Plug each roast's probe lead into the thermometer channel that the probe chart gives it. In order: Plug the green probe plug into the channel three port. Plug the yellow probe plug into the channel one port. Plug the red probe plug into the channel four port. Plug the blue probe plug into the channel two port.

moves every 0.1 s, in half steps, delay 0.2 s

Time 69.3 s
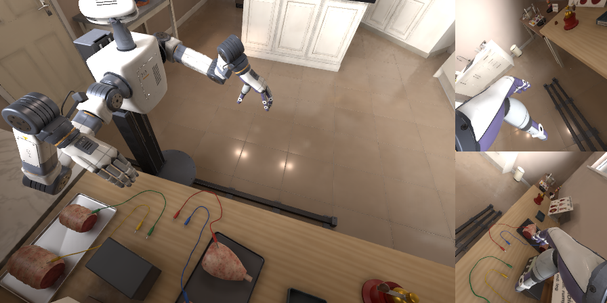C553 R422627329500600500595500468096t515488623i521606624m504606625r487607622l472604602e357648336 L527636413500600500405500532096t515512623i521394624m504394625r487393622l472396602e492643481

hold
R500498500 L500498500
R500490500e500490500 L500490500e500490500
R500480500e500480500 L500480500e500480500
R500470500e500470500 L500470500e500470500
R500462500e500462500 L500462500e500462500
R500452500e500452500 L500452500e500454500
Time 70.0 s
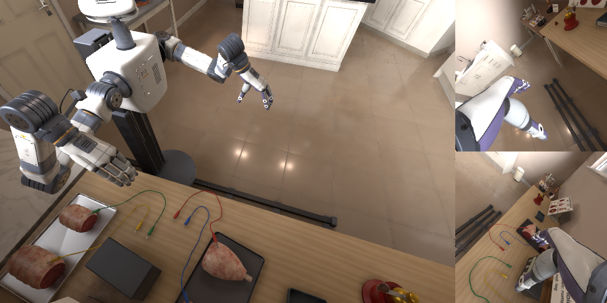C553 R422624329500600500595500468096t515488623i521606624m504606625r487607622l472604602e357644336 L527633413500600500405500532096t515512623i521394624m504394625r487393622l472396602e492639481

R500444500e500446498 L500446500e500448498
R500452500e500452498 L500452500e500454498
R500460500e500462500 L500460500e500460500
R500460500e500460500 L500458500e500458500
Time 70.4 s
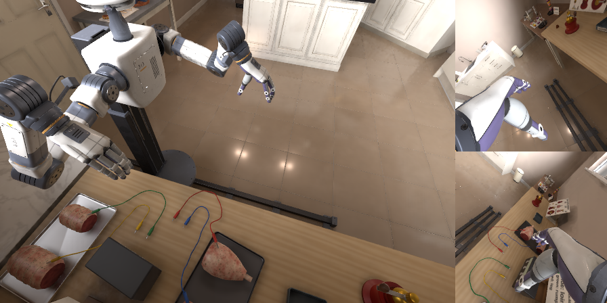C553 R422612329500600500595500468096t515488623i521606624m504606625r487607622l472604602e357634335 L527622413500600500405500532096t515512623i521394624m504394625r487393622l472396602e492629481

R500460500e500460500 L500458500e500460500
R500462500e500462500 L500460500e500462500
R500462500e500462500 L500462500e500462500
R500462500e500462500 L500462500e500462500
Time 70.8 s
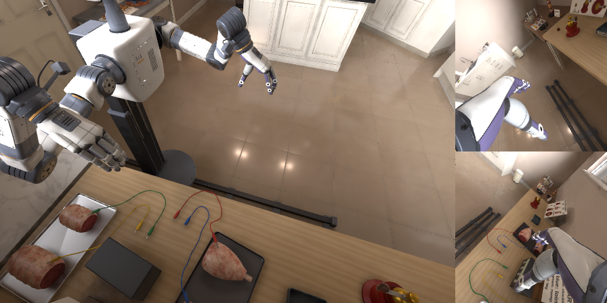C553 R422605329500600500595500468096t515488623i521606624m504606625r487607622l472604602e357625335 L527614413500600500405500532096t515512623i521394624m504394625r487393622l472396602e492621481

R500462500e500462500 L500462500e500462500
R500464500e500464500 L500466500e500464502
R500462500e500462500 L500462500e500462500
R500464500e500464500 L500464500e500464500
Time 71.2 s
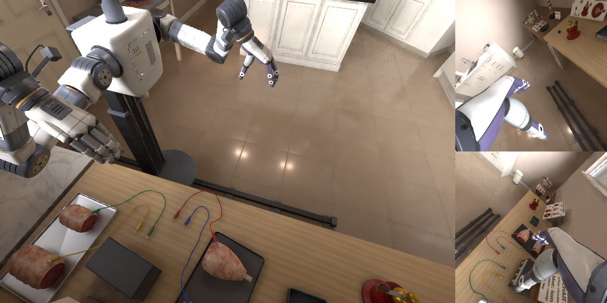C553 R422596329500600500595500468096t515488623i521606624m504606625r487607622l472604602e357617335 L527605413500600500405500532096t515512623i521394624m504394625r487393622l472396602e492613481

R500464500e500464500 L500462500e500464500
R500468500e500468500 L500468500e500466500
R500466500e500466500 L500466500e500466500
R500464500e500466500 L500466500e500466500
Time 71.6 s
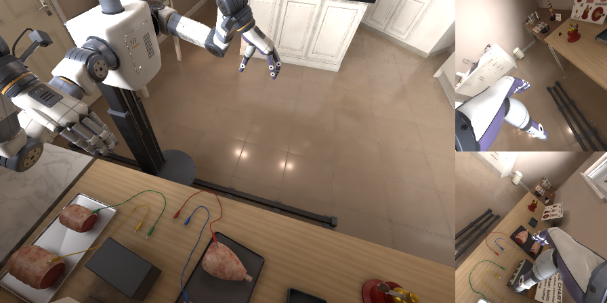C553 R422588329500600500595500468096t515488623i521606624m504606625r487607622l472604602e357610335 L527598413500600500405500532096t515512623i521394624m504394625r487393622l472396602e492605481

R500464500e500464500 L500464500e500464500
R500464500e500464500 L500464500e500464500
R500466500e500464500 L500464500e500464500
R500464500e500466500 L500464500e500464500
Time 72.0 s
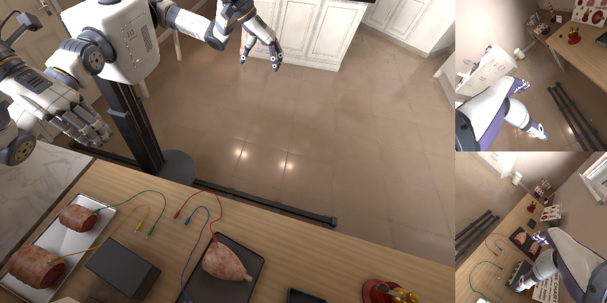C553 R422582329500600500595500468096t515488623i521606624m504606625r487607622l472604602e357602335 L527591413500600500405500532096t515512623i521394624m504394625r487393622l472396602e492598481

R500464500e500466500 L500466500e500464500
R500462500e500462500 L500462500e500462500
R500464500e500464500 L500464500e500464500
R500466500e500466500 L500464500e500466500
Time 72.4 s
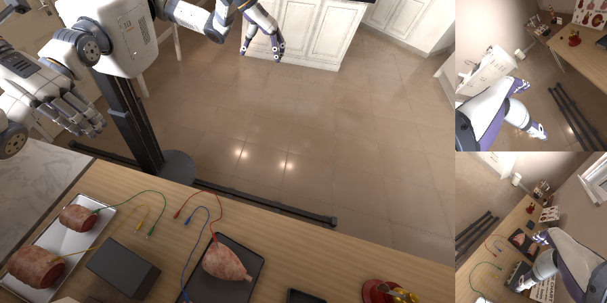C553 R422574329500600500595500468096t515488623i521606624m504606625r487607622l472604602e357595335 L527584413500600500405500532096t515512623i521394624m504394625r487393622l472396602e492590481

R500470500e500470502 L500470500e500470500
R500478500e498478504 L500478500e500476502
R500490500 Le500490506
L500500500
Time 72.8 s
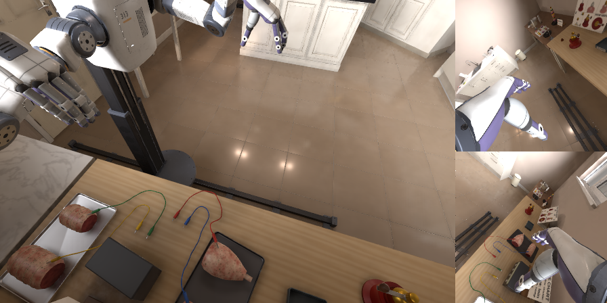C553 R422567329500600500595500468096t515488623i521606624m504606625r487607622l472604602e357588336 L527577413500600500405500532096t515512623i521394624m504394625r487393622l472396602e492584481

hold
hold
hold
hold
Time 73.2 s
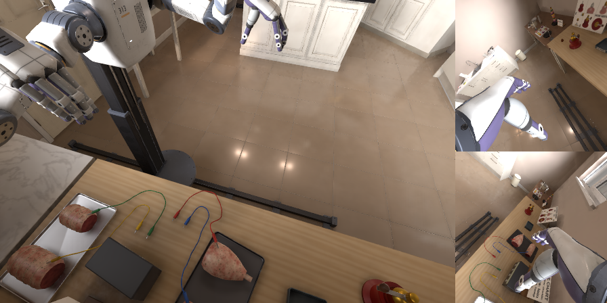C553 R422567329500600500595500468096t515488623i521606624m504606625r487607622l472604602e357588336 L527576413500600500405500532096t515512623i521394624m504394625r487393622l472396602e492583481

B502500498
B506500494
B511500488
B516500482
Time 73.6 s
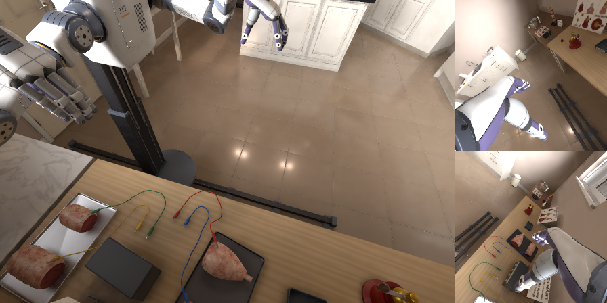C553 R421567329500600500595500467096t515488623i521606624m504606625r487607622l472604602e357588336 L527576412500600500405500532096t515512623i521394624m504394625r487393622l472396602e493583480

B522501476
B528501471
B533502466
B538503461
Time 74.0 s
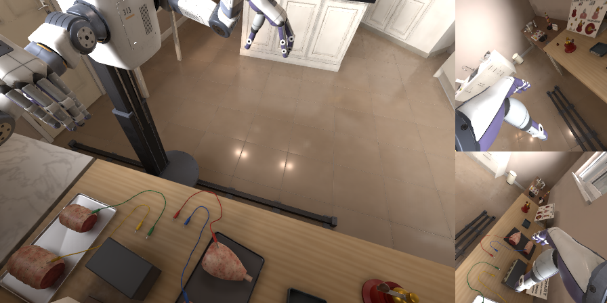C553 R420567323500600500592500460096t515488623i521606624m504606625r487607622l472604602e356588335 L532576397500600500408500540096t515512623i521394624m504394625r487393622l472396602e502583470

B544504456
B549507451
B553510447
B557512444
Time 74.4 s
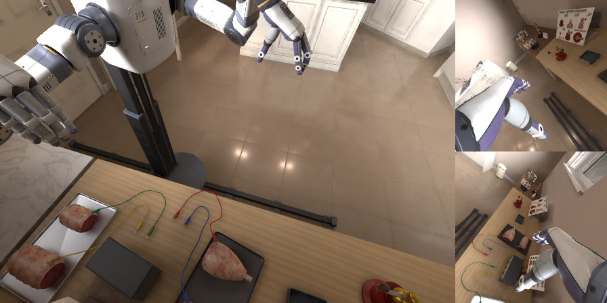C553 R418567314500600500585500448096t515488623i521606624m504606625r487607622l472604602e357588335 L539576373500600500415500552096t515512623i521394624m504394625r487393622l472396602e518583450

B559515442
B563519438
B564522436
B566527434
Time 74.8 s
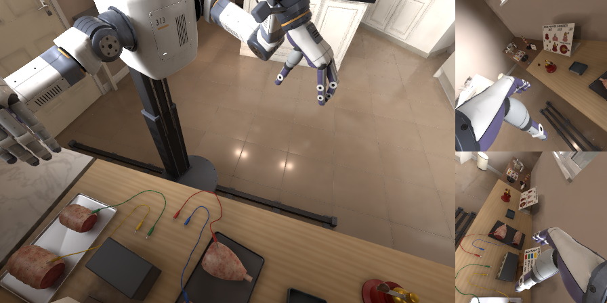C553 R417567308500600500576500435096t515488623i521606624m504606625r487607622l472604602e360588338 L546576347500600500424500564096t515512623i521394624m504394625r487393622l472396602e539583424

B567531433
B566534432
B563538432
B562541432
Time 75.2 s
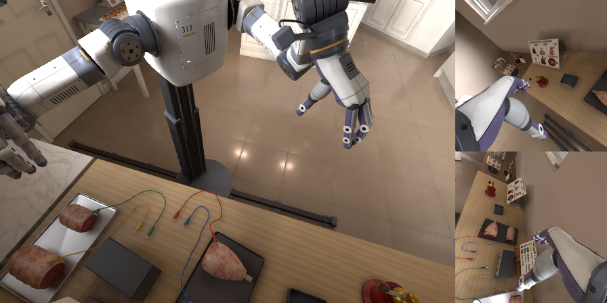C553 R418567305500600500560500420096t515488623i521606624m504606625r487607622l472604602e367588346 L552576314500600500440500580096t515512623i521394624m504394625r487393622l472396602e559583394

B559542434
B555545435
B549546437
B545545439
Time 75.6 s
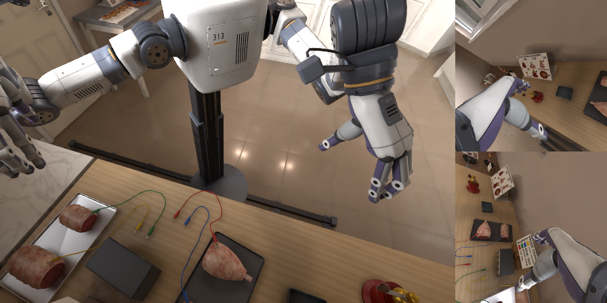C553 R420567307500600500545500411096t515488623i521606624m504606625r487607622l472604602e379588358 L554576292500600500455500589096t515512623i521394624m504394625r487393622l472396602e577583366

B542545441
B536544445
B531542449
B528539452
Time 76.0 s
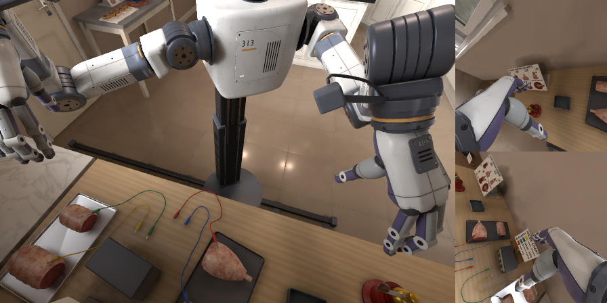C553 R424567314500600500529500404096t515488623i521606624m504606625r487607622l472604602e392588371 L553576276500600500471500596096t515512623i521394624m504394625r487393622l472396602e588583345

B523536457
B519532461
B516527467
B512524472
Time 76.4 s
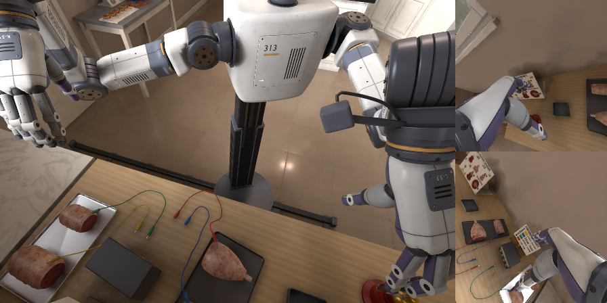C553 R428567322500600500516500401096t515488623i521606624m504606625r487607622l472604602e403588383 L551576267500600500484500599096t515512623i521394624m504394625r487393622l472396602e594583331

B509520477
B507514483
B504510489
B502505495
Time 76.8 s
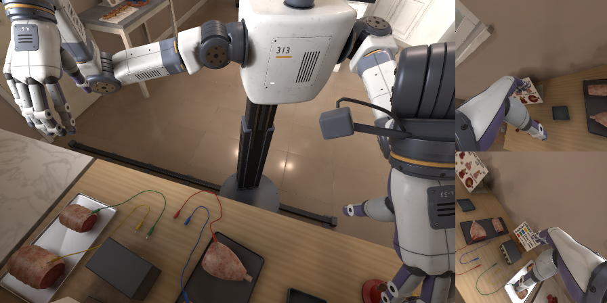C553 R430567327500600500509500400096t515488623i521606624m504606625r487607622l472604602e410588389 L548576264500600500491500600096t515512623i521394624m504394625r487393622l472396602e597583324

hold
hold
hold
hold
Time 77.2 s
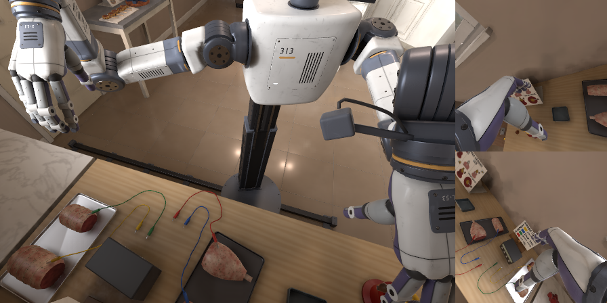C553 R429567328500600500508500400096t515488623i521606624m504606625r487607622l472604602e411588390 L548576263500600500492500600096t515512623i521394624m504394625r487393622l472396602e597583323

hold
hold
hold
hold
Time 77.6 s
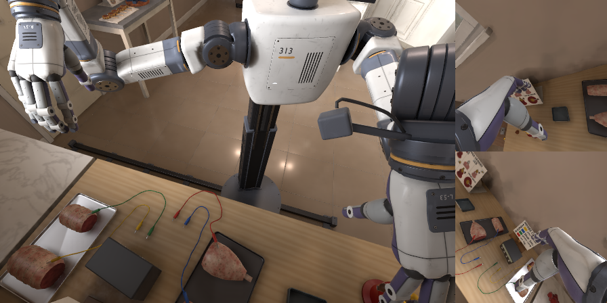C553 R430567328500600500508500400096t515488623i521606624m504606625r487607622l472604602e411588390 L548576264500600500492500600096t515512623i521394624m504394625r487393622l472396602e597583323

hold
Rm500497500
Ri498500500m500480498r500487501l500497502
Ri496500500m501453483r500460494l502476507
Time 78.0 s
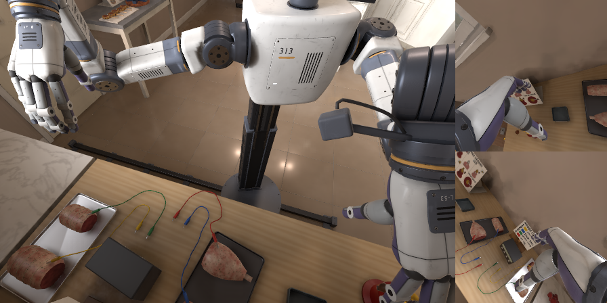C553 R430567328500600500508500400096t515488623i521606624m504606625r487607622l472604602e411588390 L548576263500600500492500600096t515512623i521394624m504394625r487393622l472396602e597583323

Ri495500500m502445459r502439468l506444494
Rm502462454r503450451l507440465
Ri498500500m501485468r502476457l504463454
Rr501495479l501491465
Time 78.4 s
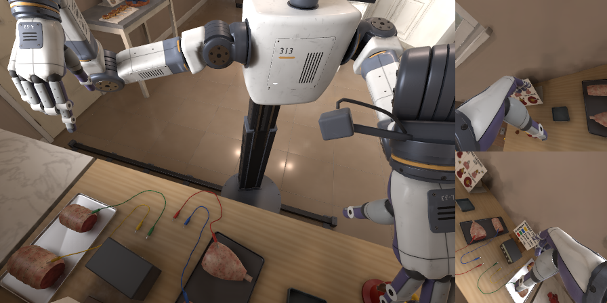C553 R430567328500600500508500400073t515488623i516605624m506546587r489544592l477548595e411588390 L548576263500600500492500600096t515512623i521394624m504394625r487393622l472396602e597583323

hold
Rt500502501i500498501r500501494l501501495
R502516498500506498500t500511501i500489501r500501495
R502538494500516498500t500512501i500489501e505528516
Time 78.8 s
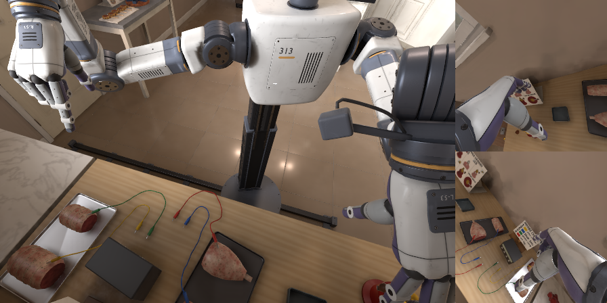C553 R430567328500600500508500400071t515488623i515605624m506543575r490540570l478539560e411588390 L548576263500600500492500600096t515512623i521394624m504394625r487393622l472396602e597583323

R501564488500526496500t500513501i500487497e507536532
R499578486500534494500i500487488e508536550
R497586484500538494500i500486483e510542552
R497588486498538494500t500500497i501489486e516546541
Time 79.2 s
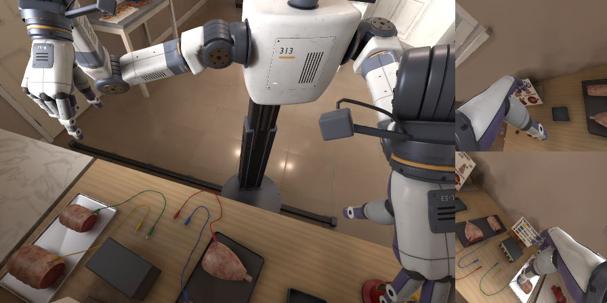C553 R430578326503600500490500400046t515504626i516586621m506543575r490540566l479539560e412595396 L548576263500600500492500600096t515512623i521394624m504394625r487393622l472396602e597583323

R499590486498538494500t500504493i501490494
R503590486498536494500t500510486i501490499
R505590486498536494500t500511484i500495500
R505588486498538494500t501510488i501495500
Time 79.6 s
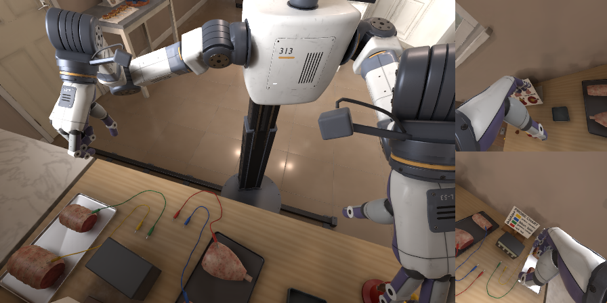C553 R430597322507600497464500407033t516509618i517571608m506543575r490540566l479539560e416605404 L548576263500600500492500600096t515512623i521394624m504394625r487393622l472396602e597583323

R503586488496538494500t501509494
R502590490496538496500t501510498e521530531
R499590488496536496500t500502499i500497499m500500499e519524527
R497590486496536496500t500497500i500499500e517522519
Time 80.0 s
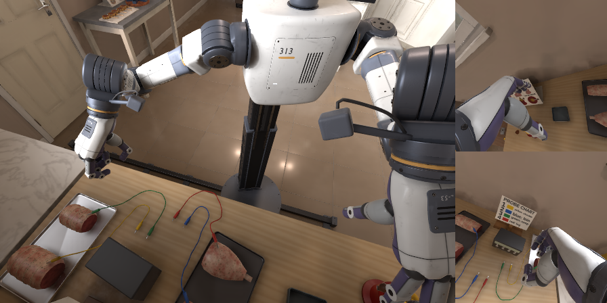C553 R431616320510599493440500420018t517522606i518567608m506543575r490540566l479539560e420612410 L548576263500600500492500600096t515512623i521394624m504394625r487393622l472396602e597583323

R499588486496536496500t501502500e517526511
R503590486494538496500e518528507
R504588490494538496500e520530503
R502590494494538496500t500503499i500498499
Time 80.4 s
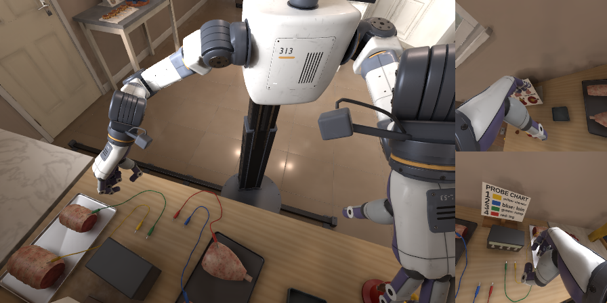C553 R431635316510599487421500439015t517524606i518566608m506543574r490540566l479539560e424617413 L548576263500600500492500600096t515512623i521394624m504394625r487393622l472396602e597583323

R500590494494536496500t500507497i501492496m501500498r500500498l500500498e540552498
R502590492494536498500t500501500i500499500m500500501r500500499l500501500e548558494
R504590492494536498500i500502501r500500501l500500501e548554490
R504592492494538498500t500498502r500500501l500500501e548550488
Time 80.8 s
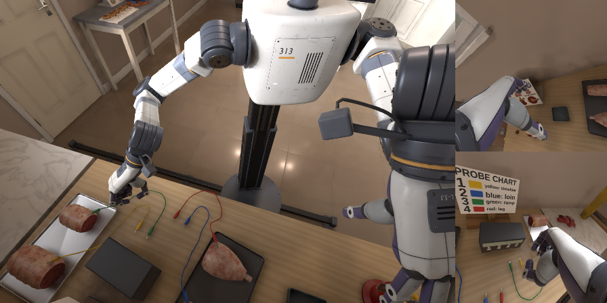C553 R431654315508598480407500462008t517530605i518561606m506543573r490540565l479539558e431627413 L548576264500600500492500600096t515512623i521394624m504394625r487393622l472396602e597583323

R502592494494538498500e551550488
R502588496494538500500e553546486
R502588496494538500500e555546485
R504588496494536500500e557542481
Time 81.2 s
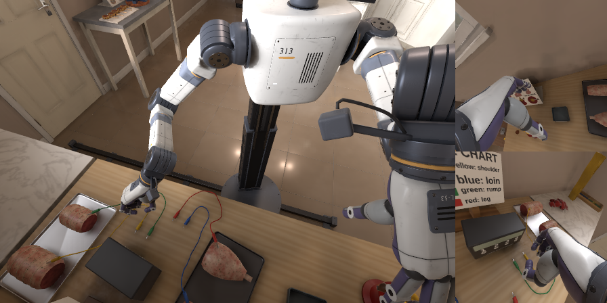C553 R431673313503597474401500489012t517528607i518565608m506543575r490540566l479539560e442638410 L548576263500600500492500600096t515512623i521394624m504394625r487393622l472396602e597583323

R504592498494538500500e559542481
R504590500494538500500e559536477
R504582500494536500500e555532475
R502566500494536502500e551528472
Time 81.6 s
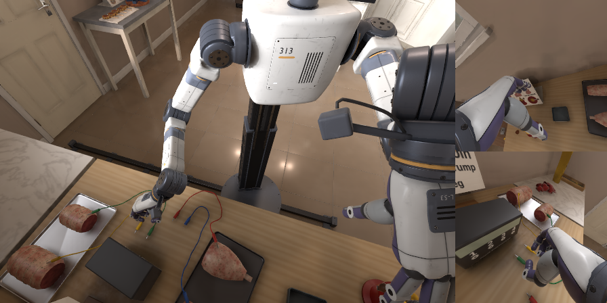C553 R431692312495595470401500516012t517528607i518565608m506543575r490540566l479539560e454646406 L548576263500600500492500600096t515512623i521394624m504394625r487393622l472396602e597583323

R502546500494530502500e539520474
R502530500496522502500
R500516500498512502500
hold
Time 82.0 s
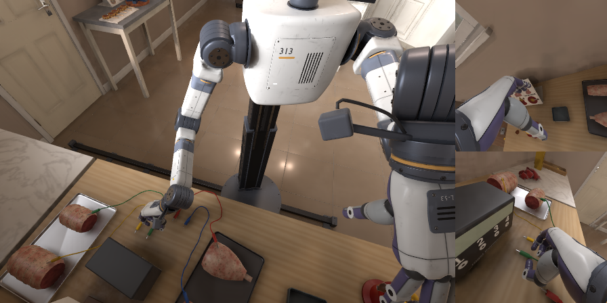C553 R432703312487594468408500538012t517528607i518565608m506543575r490540566l479539560e462651401 L548576263500600500492500600096t515512623i521394624m504394625r487393622l472396602e597583323

hold
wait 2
R484520497500502500500
R470540495500504498500
R472542495
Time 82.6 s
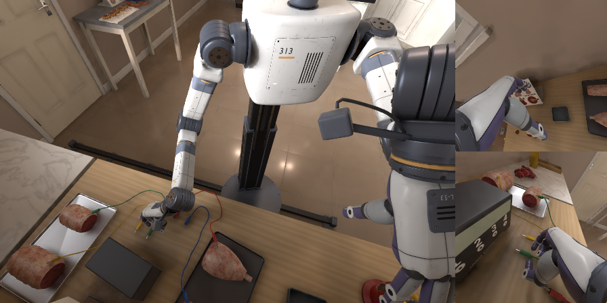C553 R431703312486594468408500539012t517528607i518565608m506543575r490540566l479539560e463651400 L548576263500600500492500600096t515512623i521394624m504394625r487393622l472396602e597583323

R486532497
R496520500
R500512500
R502506500
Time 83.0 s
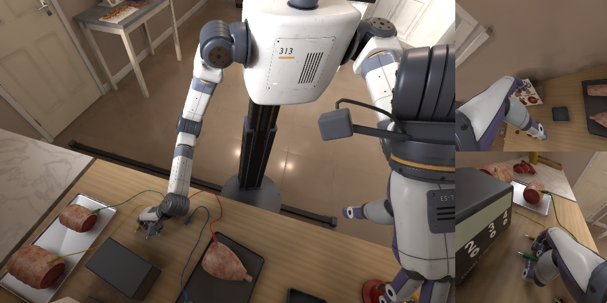C553 R427712311487594469409501541012t517528607i518565608m506543575r490540566l479539560e463651398 L548576263500600500492500600096t515512623i521394624m504394625r487393622l472396602e597583323

hold
hold
hold
Rt500505500i500495500
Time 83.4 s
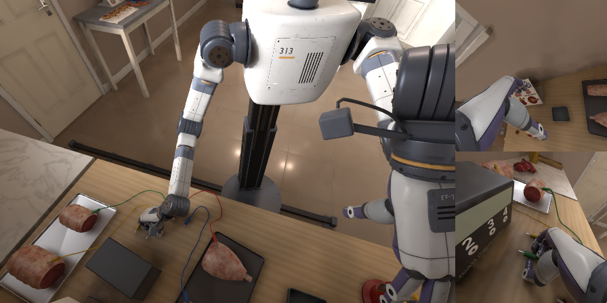C553 R427713311487594469409501540011t517528607i518565608m506543575r490540566l479539560e464651398 L548576263500600500492500600096t515512623i521394624m504394625r487393622l472396602e597583323

hold
Ri500495500
Rt500502500i501495500
Rt500502500i501495500
Rt500502500i501495500
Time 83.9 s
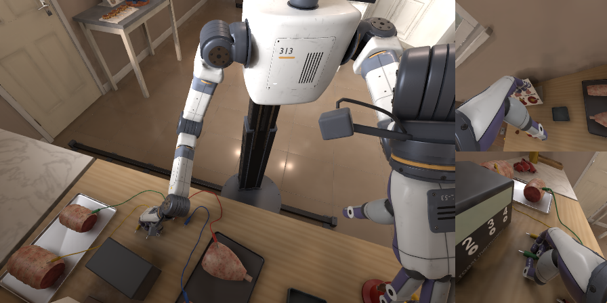C553 R427713311487594469409501540004t518532607i518561608m506543574r490540566l479539560e464651398 L548576263500600500492500600096t515512623i521394624m504394625r487393622l472396602e597583323

Rt500500499i500497500
Rt500500499i500498499m500501499r500500499
Rt500503498i500496497m500500497r500500497l500500498
Rt501506497i501495496l501500497
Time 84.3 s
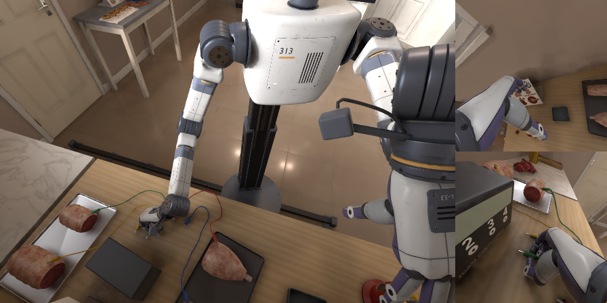C553 R427712311487594469409501541002t518533607i519557608m506543574r490540566l479539560e464651398 L548576264500600500492500600096t515512623i521394624m504394625r487393622l472396602e597583323

Rm500500497r500500497
Rt501504499i501496499m500500497r500500497l501501497
Rt500502500i500498500m500500497r500500497
Rm500500497r500500497l500500498
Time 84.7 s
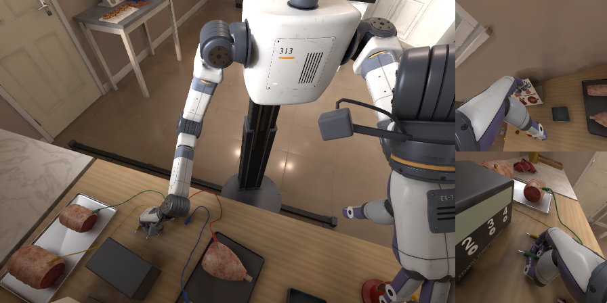C553 R427713311487594469409501541000t518534606i519556607m506543570r490540562l479540556e464651398 L548576263500600500492500600096t515512623i521394624m504394625r487393622l472396602e597583323

R500496500r500501498l500501498
R498486500m500501498
R498476500
R500466500
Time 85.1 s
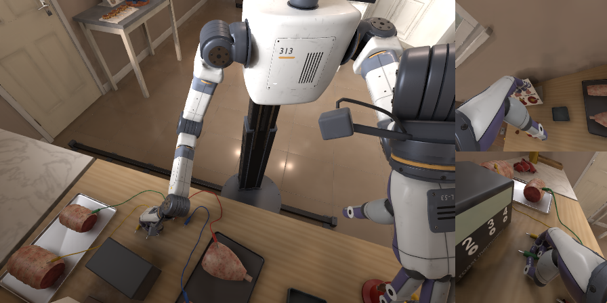C553 R427712311487594469409501540001t518534606i519556608m506543567r490540560l479541554e464651398 L548576263500600500492500600096t515512623i521394624m504394625r487393622l472396602e597583323

R500460498502504500500e490496496
R500456494502510500500
R501468484502512500500i501497498r500501500
R501490474504512500500
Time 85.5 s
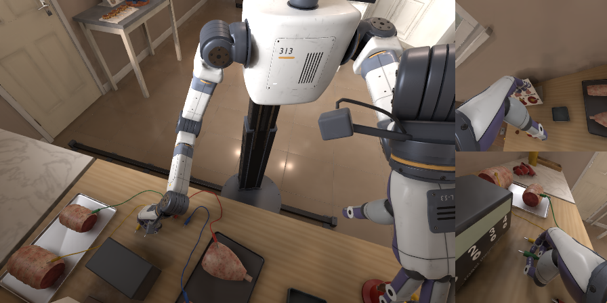C553 R427704311486594469409500542002t518534607i518556608m506544566r490541559l479541553e462651397 L548576264500600500492500600096t515512623i521394624m504394625r487393622l472396602e597583323

R499504472502510500500l500499501
R497508482502506500500i500497499
R498506494
R498502500500502500500
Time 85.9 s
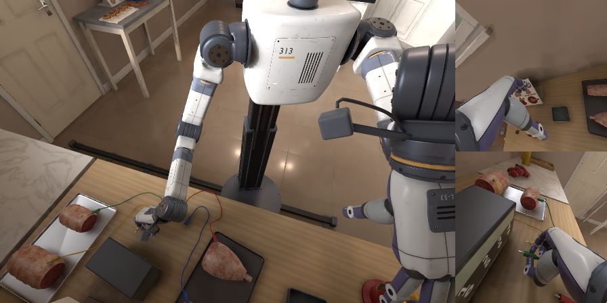C553 R426702307484595472413500549001t518534607i519556608m506544566r490542559l479540554e464651390 L548576263500600500492500600096t515512623i521394624m504394625r487393622l472396602e597583323

hold
hold
hold
hold
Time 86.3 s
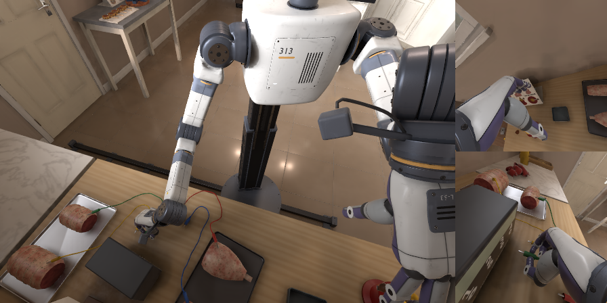C553 R426703306484595473414500550002t518534607i518556608m506544566r490542559l478540554e464651389 L548576264500600500492500600096t515512623i521394624m504394625r487393622l472396602e597583323

R493500486500498500500
R487502475
R482500467500498498500
R485500469
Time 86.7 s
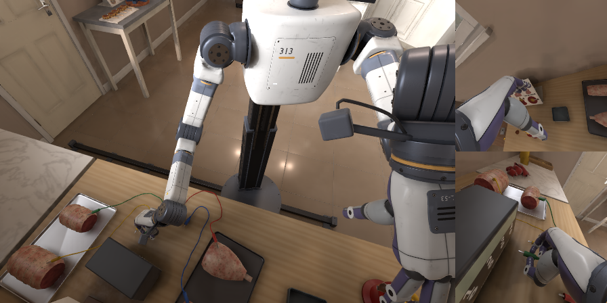C553 R425703304484595472413500550002t518534607i518556608m506544566r490542559l478540554e464650387 L548576264500600500492500600096t515512623i521394624m504394625r487393622l472396602e597583323

R487500473500498500500
R491500478
R493500484
R493498486
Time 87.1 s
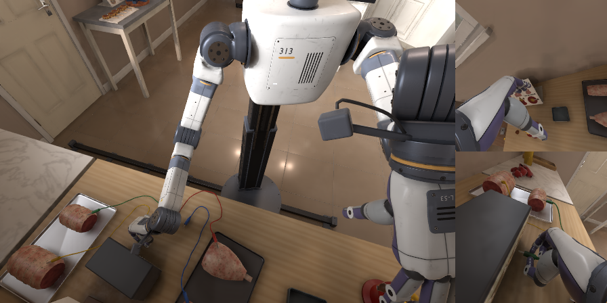C553 R422703298485595472413500549002t518534607i518556608m506544566r490542559l478540554e463649381 L548576263500600500492500600096t515512623i521394624m504394625r487393622l472396602e597583323

R496500492
R498500494
Rt501503498i501496498l500501499
Rt501504498m500500499r499501498
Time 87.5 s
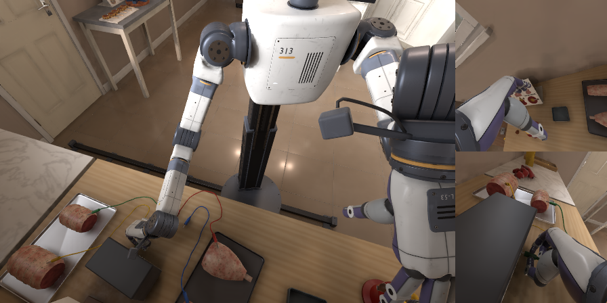C553 R421703296485595472413500549001t517534606i518556608m506544566r490542559l478540554e463649379 L548576264500600500492500600096t515512623i521394624m504394625r487393622l472396602e597583323

Ri501495497m500500498l500501498
Rt501505498i501494497m500500497r500501498l500501498
Rt501507497i501492496
Rt502514493i503487492m501500500l501500500
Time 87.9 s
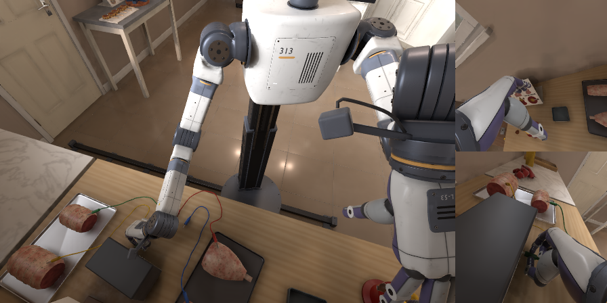C553 R421703296485595472413500549001t517534606i519556608m506544565r490543558l478541553e463649379 L548576264500600500492500600096t515512623i521394624m504394625r487393622l472396602e597583323

Rt503519488i504482487
Rt503519488m500501500
Rt503520488i504481487r499500499l500500499
R496500494m500501499
